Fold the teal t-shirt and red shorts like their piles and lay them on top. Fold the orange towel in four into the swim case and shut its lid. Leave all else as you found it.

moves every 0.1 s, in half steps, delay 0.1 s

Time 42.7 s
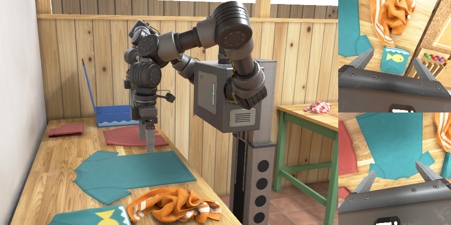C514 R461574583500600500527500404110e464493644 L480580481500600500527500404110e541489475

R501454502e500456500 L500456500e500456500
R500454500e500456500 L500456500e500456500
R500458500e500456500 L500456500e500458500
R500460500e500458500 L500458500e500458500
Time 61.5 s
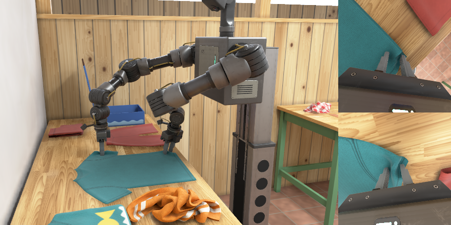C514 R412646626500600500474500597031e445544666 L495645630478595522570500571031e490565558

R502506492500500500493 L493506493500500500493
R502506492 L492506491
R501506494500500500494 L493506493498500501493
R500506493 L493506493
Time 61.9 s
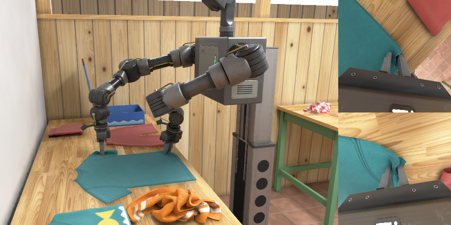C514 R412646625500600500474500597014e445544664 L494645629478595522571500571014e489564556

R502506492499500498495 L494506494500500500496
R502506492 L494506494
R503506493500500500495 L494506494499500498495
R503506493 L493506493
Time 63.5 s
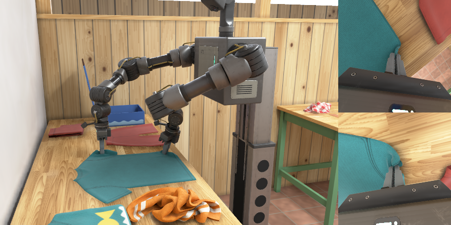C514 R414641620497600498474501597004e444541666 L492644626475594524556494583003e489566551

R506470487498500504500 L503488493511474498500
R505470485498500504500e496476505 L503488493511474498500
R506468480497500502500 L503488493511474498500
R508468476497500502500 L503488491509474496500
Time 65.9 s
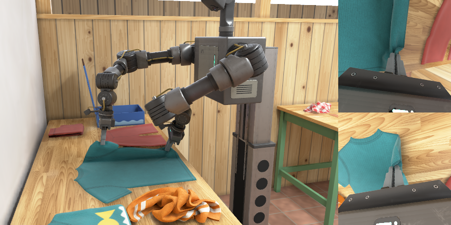C514 R420623595486599490474506596004e444532656 L495636616464588532486461591003e491569538

R514508452498500504500 L505502478516472495500
R512516456496500505500 L504504481514474496500
R511520459496500505500 L505504482514474496500
R511520462496500505500 L505504485516474495500
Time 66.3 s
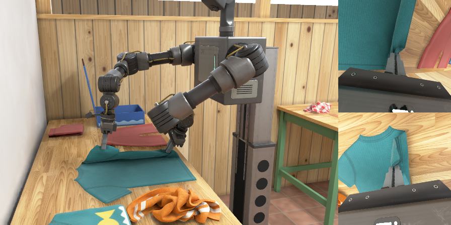C514 R423626587484598488474507596004e445534651 L495637612461586534470454583003e493572533

R511520462496500505500 L503506483516474495500
R509522463496500505500 L505506482516476495500
R509522466496500505500 L505506485516476495500
R507522471498500504500 L504506488516476495500
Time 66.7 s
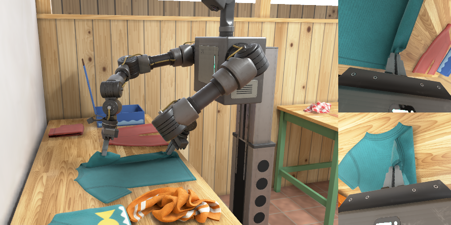C514 R425630578480597486473509596004e447539643 L496638608458583535452446569003e499578523

R507524474498500504500 L503508491516478495500
R506524477498500504500 L504508492516478495500
R507524478496498505500 L504508492516478495500
R506522480496500505500 L504508492516480495500
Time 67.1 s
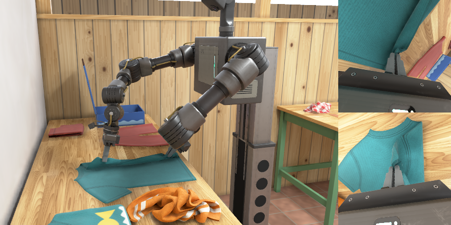C514 R426635573478596485473509596004e449542639 L497640606456582537441442556003e504581517

R503520483498500504500 L501506494516480495500
R503518486498500504500 L501506494516480495500
R503516491498500504500 L502504496514482496500
R502510496 L499502496508488497500
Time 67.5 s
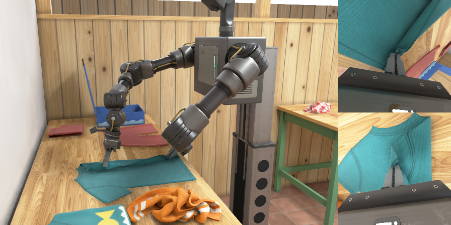C514 R427639570475595483473510596004e451545637 L497642605453580539431440540003e507582510

R501502497498500501500 L498500501504496499500
R500500500
hold
hold
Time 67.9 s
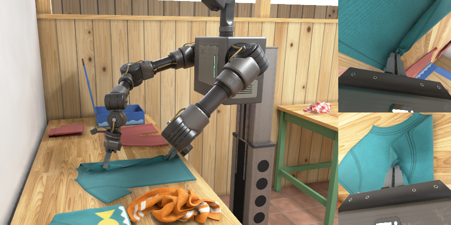C514 R427640570475595482473511596004e451546637 L497642605452579540430439536003e507581509

L502500499
hold
R499500503502500499500 L499500503500502500500
R499502506 L497500507499506503500e487488506
R497502509502500499500 L497502509501508504500
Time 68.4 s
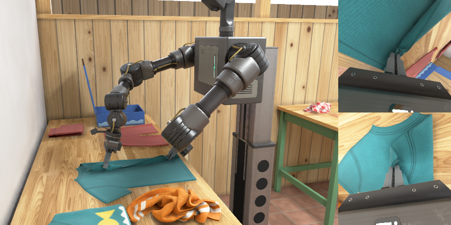C514 R427640570475595483473510596004e451546636 L497642605453578540430439537003e506580510

R496504512503500498500 L495502511501508504500
R496504512 L496502512501508504500
R498504511503500498500 L494500513502510506500
R496504512 L496500512502510506500
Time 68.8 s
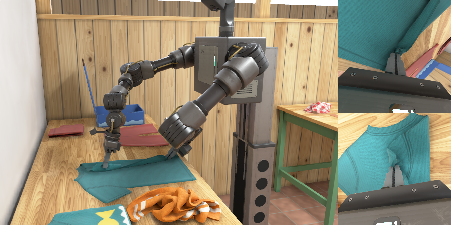C514 R426641572476596485473509596004e451546637 L496642607453577543435436541003e503578511

R496502512503500498500 L495500511501508504500
R498502511 L497502509501508504500
R498502508502500499500 L498500508501508504500e503504501
R501502504502500499500
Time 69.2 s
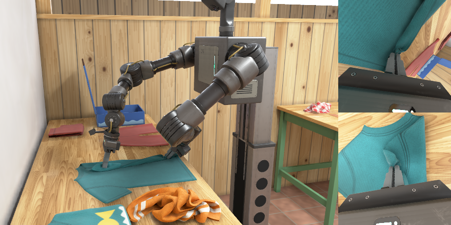C514 R426642574477596486473507596004e451546637 L495642609453575546439434545003e502577512

L501500502
hold
hold
hold
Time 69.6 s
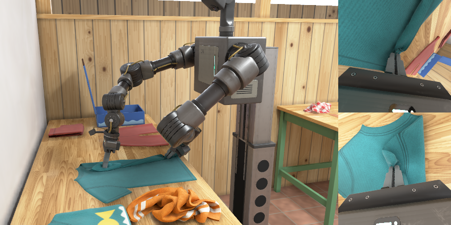C514 R426642575478597487473507596004e451546637 L495642610453574547441434546003e503578512

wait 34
R499500498500500500515 L500500500498500501514
R499500496500500500513 L501498497
R501500494
R503500493500500500514 L502498496502500499521
R502500492 L502498496
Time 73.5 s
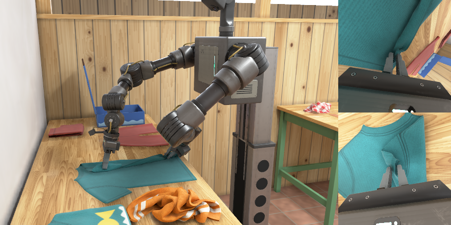C514 R426642574478597487473507596017e451546636 L495642609452575547441434546023e503578512

R502500492 L501498494500500500500
R502500489497500499500 L505498489496502501500
R503500483496500501500 L509498485494504502500
R506502477494500499500 L513498480493506500500
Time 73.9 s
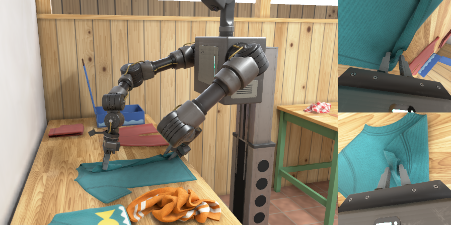C514 R426642572478597486473508596024e452547635 L496642608453575546442434548024e503577510

R509502473494498499500 L516498477492506498500
R506502470494498499500 L517498472492506498500
R507502467493500500500 L518498469492506498500
R510502465493500500500 L520498468492506498500e511496473
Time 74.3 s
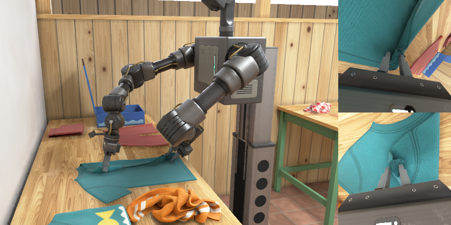C514 R427642566479596482473512595024e454548632 L500641602455578544443437554024e503575507

R509500463494500499504 L520498468492508498500e520504468
R508498461494498499500 L520498465492508498500e515498468
R508496461493498500500 L518494462492506498500e502484474
R507494464493500500500 L515490461492506498500e492472481
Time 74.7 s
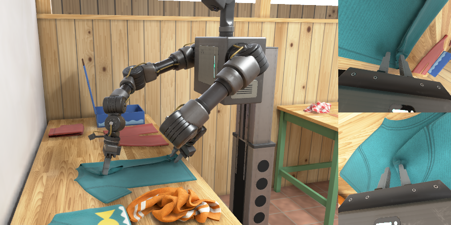C514 R429643559479595478472516595027e456549628 L503641596458581542445441559024e506575502

R509490466492500498497 L513488465492506498500e482464488
R510480475492498498500 L509484470492508498500e466452503
R509472485494498499500 L506478472492508498504e448436520
R506470494494500499500 L503476479492506498500
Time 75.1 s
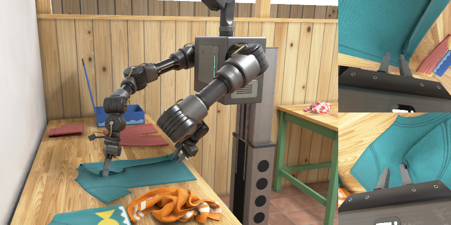C514 R431639552480594472472522593025e456548626 L506637588461584539449445566024e500565500

R503472498494500499500 L501476483492506498500e441432546
R504474499493500500500 L498478487492506498497e451440546
R504480499494498499500 L498482489492506498500e459450544
R502488499 Le471466533
